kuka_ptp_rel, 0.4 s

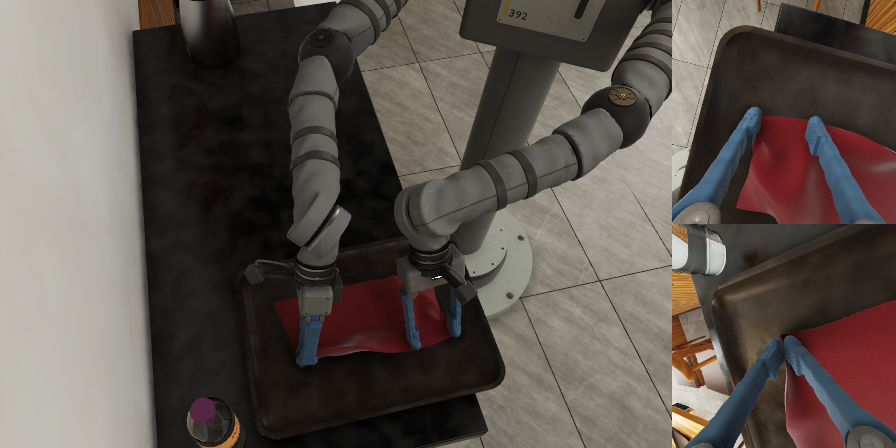R joints 81 21 -81 46 -128 70 70, 826 -220 928, 49 8 -87, -77 -44 -47, 2. L joints 87 -12 -98 37 -142 100 59, 714 -30 931, 33 26 -91, 61 -79 0, 57. Camera 1115 -63 1865, -50 -18 -85, -34 94 0

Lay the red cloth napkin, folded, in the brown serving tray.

R: PTP_REL {A1 -0.01, A2 -0.07, A3 0.02, A4 -0.16, A5 0.05, A6 -0.03, A7 -0.10}
R: GRIP(0.0)
L: PTP_REL {A1 -0.47, A2 -0.37, A3 0.00, A4 -1.14, A5 0.06, A6 -0.67, A7 -0.28}
